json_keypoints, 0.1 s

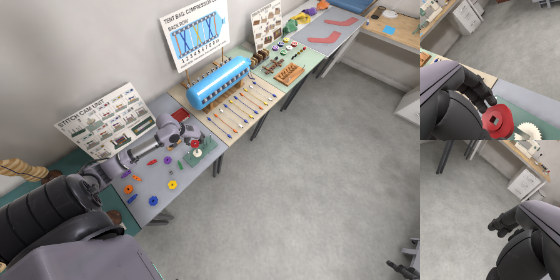R 455 -425 312, 0 0 -100, 100 0 0, 96, tips 15 -12 123, 26 105 124, 5 106 125, -16 106 122, -40 102 103. L 417 372 151, -1 0 -100, -87 49 1, 43, tips 15 -17 124, 23 -76 125, 5 -74 125, -12 -42 56, -28 -39 51. Base. Head 45 62. Camera 205 45 899, 33 33 -88, 71 -71 0
{"right": {"points": [455.0, -425.0, 431.5, 397.0, -425.2, 311.5, 513.0, -425.2, 311.5], "thumb": [15.0, -12.0, 123.1], "index": [25.9, 105.4, 124.4], "middle": [5.0, 106.2, 125.3], "ring": [-16.1, 106.2, 121.7], "little": [-39.7, 102.0, 103.2]}, "left": {"points": [417.9, 372.5, 270.8, 389.6, 387.7, 151.1, 444.2, 356.9, 150.6], "thumb": [15.0, -17.1, 124.1], "index": [23.1, -75.5, 125.3], "middle": [5.0, -74.1, 125.2], "ring": [-11.7, -42.5, 56.1], "little": [-27.6, -39.4, 51.1]}, "base": [0.0, 0.0, 0.000], "head": [0.786, 1.083]}

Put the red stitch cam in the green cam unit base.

{"right": {"points": [455.0, -425.1, 431.5, 397.0, -425.1, 311.5, 513.0, -425.1, 311.5]}, "left": {"points": [419.3, 366.8, 263.8, 397.6, 378.5, 144.0, 438.9, 354.7, 143.7], "thumb": [16.9, -29.1, 122.1], "index": [22.1, -69.2, 125.1], "middle": [5.0, -68.8, 124.0], "ring": [-11.7, -43.2, 56.1], "little": [-27.5, -40.2, 51.2]}, "base": [0.2, 0.0, 0.000], "head": [0.788, 1.080]}
